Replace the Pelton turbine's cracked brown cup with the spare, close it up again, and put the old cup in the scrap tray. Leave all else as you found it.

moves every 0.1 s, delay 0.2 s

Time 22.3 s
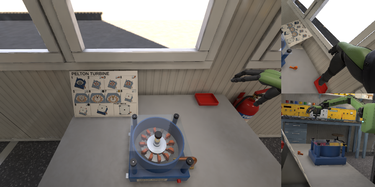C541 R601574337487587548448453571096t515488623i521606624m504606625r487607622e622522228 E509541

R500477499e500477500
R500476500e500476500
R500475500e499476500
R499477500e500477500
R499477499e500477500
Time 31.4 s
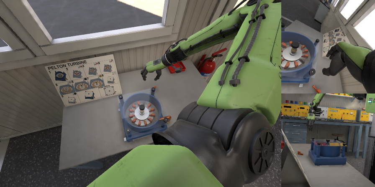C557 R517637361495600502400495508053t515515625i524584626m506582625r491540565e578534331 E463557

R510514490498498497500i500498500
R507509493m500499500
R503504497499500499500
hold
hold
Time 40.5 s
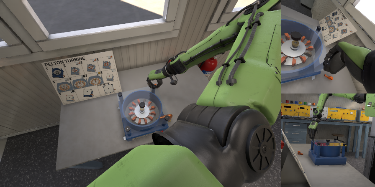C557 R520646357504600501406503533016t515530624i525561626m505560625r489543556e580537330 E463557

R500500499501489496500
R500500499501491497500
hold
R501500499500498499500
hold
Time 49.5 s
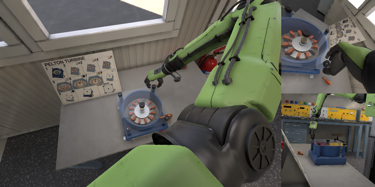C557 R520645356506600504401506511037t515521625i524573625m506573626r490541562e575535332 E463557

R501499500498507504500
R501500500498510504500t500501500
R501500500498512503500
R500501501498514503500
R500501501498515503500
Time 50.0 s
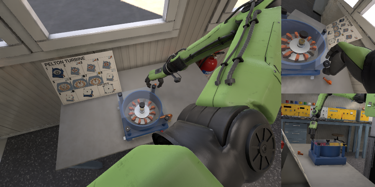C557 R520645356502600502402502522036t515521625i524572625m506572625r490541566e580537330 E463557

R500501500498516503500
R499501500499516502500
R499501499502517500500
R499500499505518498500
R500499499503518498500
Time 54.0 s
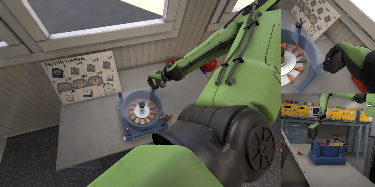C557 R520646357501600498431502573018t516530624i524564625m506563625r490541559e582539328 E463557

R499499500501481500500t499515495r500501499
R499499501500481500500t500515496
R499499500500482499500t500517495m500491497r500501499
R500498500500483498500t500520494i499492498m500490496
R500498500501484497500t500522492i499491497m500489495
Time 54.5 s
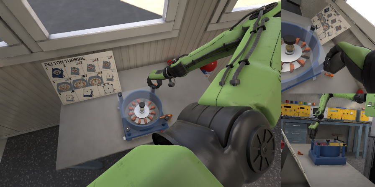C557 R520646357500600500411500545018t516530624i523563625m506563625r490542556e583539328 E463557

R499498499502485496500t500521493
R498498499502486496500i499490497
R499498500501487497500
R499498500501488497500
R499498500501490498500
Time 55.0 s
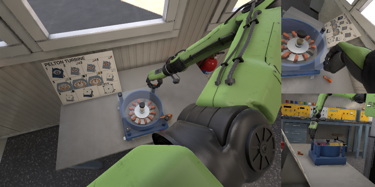C557 R520646356505600503402505518017t516531624i524563625m506563626r490543556e577536331 E463557

hold
R499498500
hold
hold
Rt500510497i499495498m500494497
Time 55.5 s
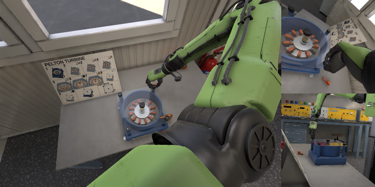C557 R521646356507600505400507507018t516531624i524564625m506564626r490543556e575535333 E463557

Rt500499500i500499500m500499500
Rt500498500i500501500m500501500
Rt500498500i500503500m500502500
Rt500497500i500504500m500504500
Rt500492500i500508500m500508500r500499502
Rt499491500r500498506
Rt499494500i499504500m500504499r500498508
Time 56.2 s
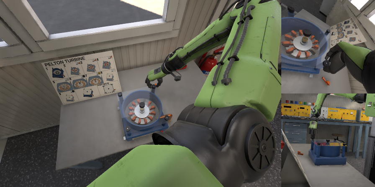C557 R520645357507600505400507507028t516526625i525569626m506569626r490543556e574534333 E463557

Rr500498506
Rr500499504
Rr500500503
hold
R500500500500501500500
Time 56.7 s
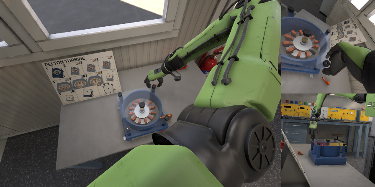C557 R520645357507600505400507507038t515520625i524573626m506573625r490540565e574534333 E463557

R500500499499505502500
R500499499498509504500
R500499500498512504500
R501500501498513503500
R500501501498514503500
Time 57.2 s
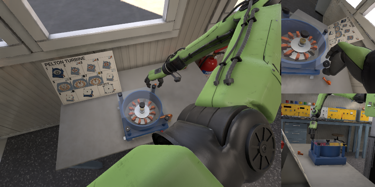C557 R520645357503600502402503519039t515520625i524573626m506573625r490540566e578536331 E463557

R499501501498516503500
R500501500498517503500
R500502500500517502500
R499501499503518500500
R499500499503519499500
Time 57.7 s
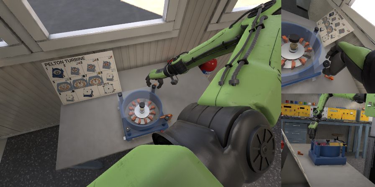C557 R520646357499600499411499546039t515520625i524573626m506573625r490540566e584540327 E463557

R500499500501518499500
R500499500498518499500
R500500501497518499500
R500500501497518499500
R500501500498518499500
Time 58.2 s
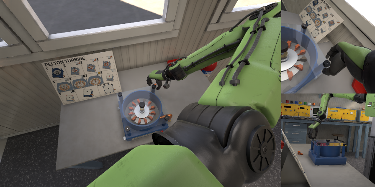C557 R520646357500600499432501573039t515520625i524573626m506573625r490540566e582539328 E463557

R499500500499517499500
R499500500500516499500
R499501500501515499500
R500501499502514500500
R500501499502512501500
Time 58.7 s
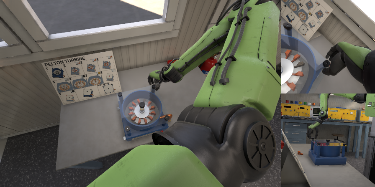C557 R520646358501600498457503590039t515520625i524573626m506573625r490540566e571534335 E463557

R500500499502510501500
R500500499501507501500
hold
R500501500500501500500
hold
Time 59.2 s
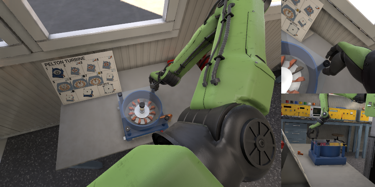C557 R520646358499600500472500596039t515520625i524573626m506573625r490540566e565533338 E463557

Rt500506500i500495500m501495500
hold
Rt500506500i500494500m500495500
Rt500505500i500494500m500495500
Rt500505500i500494500m500495500
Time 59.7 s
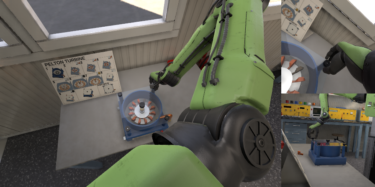C557 R520646358499600500472500596028t515526625i524568626m507568625r490540566e564533338 E463557

Rt500505500i500494500m500495500
Rt500500499m500495500
Rt500505498i499497499m500498499
Rt501514496i499494498m500495498r500500498
Rt502522493i498490496m499492496r500500497
R500499499500498499500t502523493m499491496
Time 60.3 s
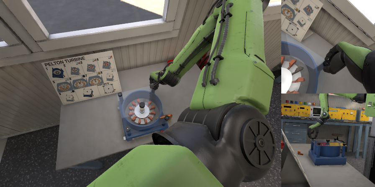C557 R520646358499600500472500596020t515528624i524563626m507563625r490540566e564533338 E463557

R500499500499494499500i498489496r500500497
R500499501498491499500m500491496r500500497
R500499501498489499500
R500499500499487499500t501521493r500500497
R500499500499485500500
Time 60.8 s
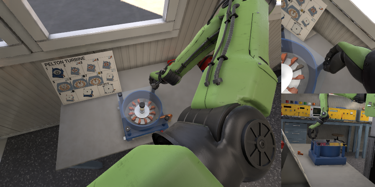C557 R520646358501600498461503592018t516530624i524563625m506563625r490541561e569534336 E463557

R500498500500484501500
R500498500501483502500r500501498
R500499499502483502500
R499499499503482501500
R498499500503481500500t500520493i498487496r500501499
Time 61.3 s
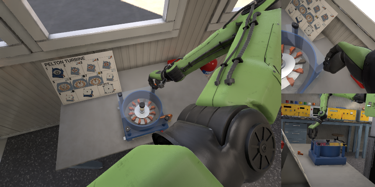C557 R520646357500600498436502577018t516531624i524563625m506563625r490541557e581539329 E463557

R498499500503481500500
R498499500501481501500
R499499500498481502500
R499498501497482501500
R499497500499482499500
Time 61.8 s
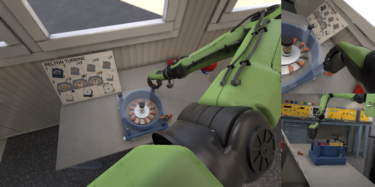C557 R520646357499600500414499551018t515531624i524563626m506563625r490542557e584541327 E463557

R499497499501483498500
R499497499502484497500
R499497499503485497500
R498497499503486497500
R498497499502488497500
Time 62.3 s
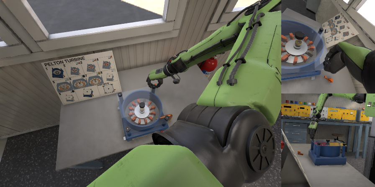C557 R521646356503600502403502522018t514531624i524563626m506564625r490542557e580537330 E463557

R499497499501490497500
R499498499501493498500
R499498499501496499500m500489495r500501499
hold
hold
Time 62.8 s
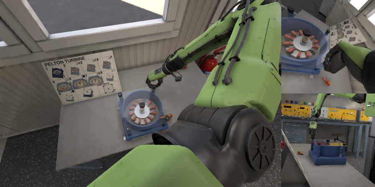C557 R521646356506600505400506507018t514531624i524563626m506564625r490543556e576535332 E463557

Rt502514496i498490497m500491497
Rt501505499i499497499m500497499
Rt500499500i500501500m500501500
Rt500498500i500502500m500502500
Rt500497500i500503500m500503500
Rt500496500i500504500m500503500
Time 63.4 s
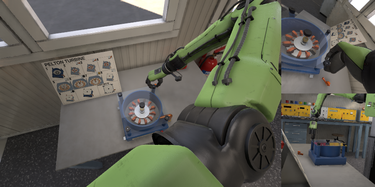C557 R521645356506600505400506506022t514529624i524565626m506567626r490543556e575535333 E463557

Rt500492500i500508500m500508499r500498504
Rt501493500m500505499r500497506
Rt501495500i500504499r500498508
hold
R500500500500501500500r500500504
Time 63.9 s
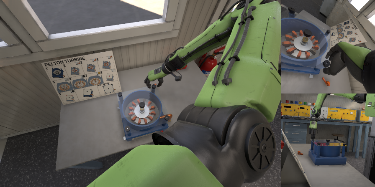C557 R520645356506600505400506507038t515521624i524574626m506574625r490540562e575535333 E463557

R500500500499504501500
R500500500499508502500
R500500500498511503500r500500501
R501500500498512503500
R500500501498513503500
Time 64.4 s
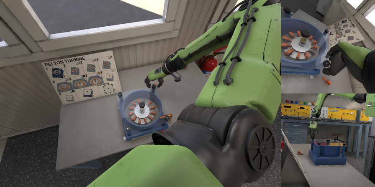C557 R520645356504600503401503517038t515520624i524574625m506574625r490540566e578536331 E463557

R500501501498515503500
R500501501498516503500
R500501500499517503500
R499501500502518501500
R499501499504518498500
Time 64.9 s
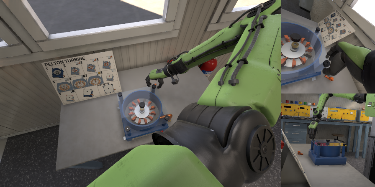C557 R520646357498600499410499543038t515520624i524574625m506574625r490540566e584540327 E463557

R499500499502518498500
R500499499499519499500
R500499500498519500500
R500500500497518500500
R500501500497518499500
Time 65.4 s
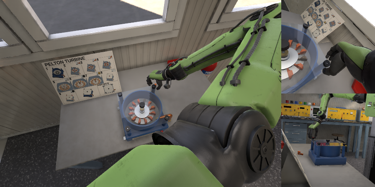C557 R520646357500600501427500569038t515520624i524574625m506574625r490540566e584541327 E463557

R499501501498517498500
R498500501499516499500
R499500500501515499500
R500500499502514500500
R500500499502513500500
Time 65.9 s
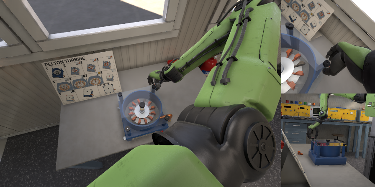C557 R520646358501600497454503589038t515520624i524574625m506574625r490540566e572535334 E463557

R500501500502512501500
R500501499501510501500
R500500499501505501500
R500500500
hold
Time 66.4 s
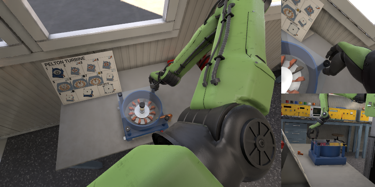C557 R520646358499600500472500596038t515520624i524574625m506574625r490540566e565533338 E463557

Rt500504500i500497500m500496500
Rt500505500i500496500m500495500
Rt500505500i500496500m500495500
Rt500504500i500496500m500495500
Rt500504500i500496500m500495500
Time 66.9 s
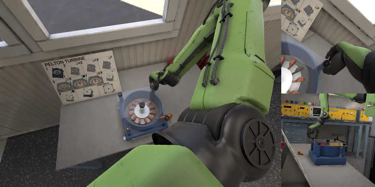C557 R520646358500600500472500596030t515525624i524570625m506569625r490540566e564533338 E463557

Rt500504500i500496500m500495500
Rt500504500i500496500m500495500
Rt500499500i500496500m500499500
Ri500496501
R500500499499497499500i500496500
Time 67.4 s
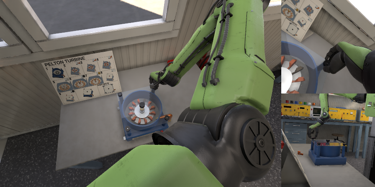C557 R520646358500600500472500596021t515528625i524564625m506564626r490540566e564533338 E463557

R500500499499493499500t500507499i499499499m500496499
R500499499498489499500t501515496i499495497m500493497r500500497
R500499499498487499500t502522494i498491497m499489496
R500499500498486500500t501518494m499490496r500500497
R500499500499485501500t501518494i498490497m499489496r500500497
